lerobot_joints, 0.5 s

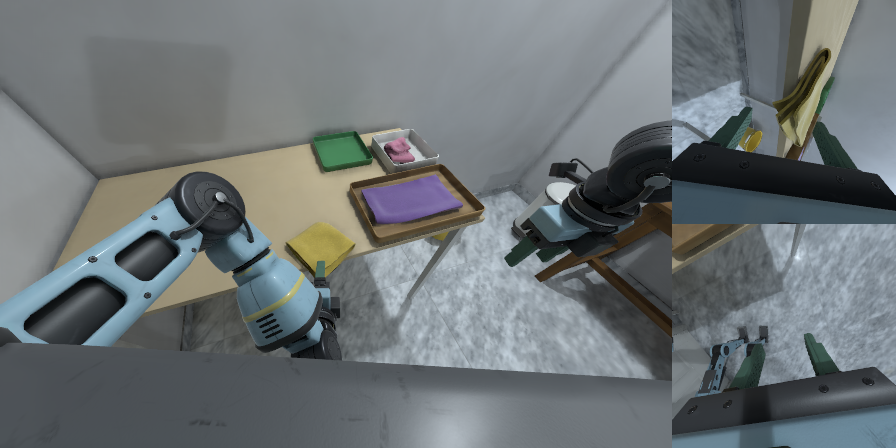R joints 127 72 -102 124 -86 88 40, 399 -340 202, 0 0 -100, 19 -98 0, 55. L joints 104 -3 -143 114 -164 104 60, 420 54 10, 90 6 -44, 44 3 90, 85. Torso joints 437. Base. Head 3 52. Camera 172 4 562, 62 3 -78, 5 -100 0
{"right_j1.pos": 126.6, "right_j2.pos": 72.3, "right_j3.pos": -101.9, "right_j4.pos": 123.7, "right_j5.pos": -86.2, "right_j6.pos": 88.3, "right_j7.pos": 40.0, "right_grip.pos": 50, "left_j1.pos": 103.7, "left_j2.pos": -3.5, "left_j3.pos": -142.6, "left_j4.pos": 113.6, "left_j5.pos": -163.9, "left_j6.pos": 103.8, "left_j7.pos": 59.7, "left_grip.pos": 77, "t1.pos": 437.4, "forward.pos": 0.0, "left.pos": 0.0, "turn_left.pos": 0.0, "pan.pos": 2.9, "tilt.pos": 51.6}

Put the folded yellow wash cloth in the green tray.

{"right_j1.pos": 126.7, "right_j2.pos": 72.4, "right_j3.pos": -101.9, "right_j4.pos": 123.7, "right_j5.pos": -86.1, "right_j6.pos": 88.4, "right_j7.pos": 40.0, "right_grip.pos": 50, "left_j1.pos": 105.0, "left_j2.pos": -3.2, "left_j3.pos": -144.3, "left_j4.pos": 113.2, "left_j5.pos": -163.8, "left_j6.pos": 101.7, "left_j7.pos": 61.1, "left_grip.pos": 77, "t1.pos": 437.0, "forward.pos": 0.0, "left.pos": 0.0, "turn_left.pos": 0.0, "pan.pos": 3.0, "tilt.pos": 51.5}
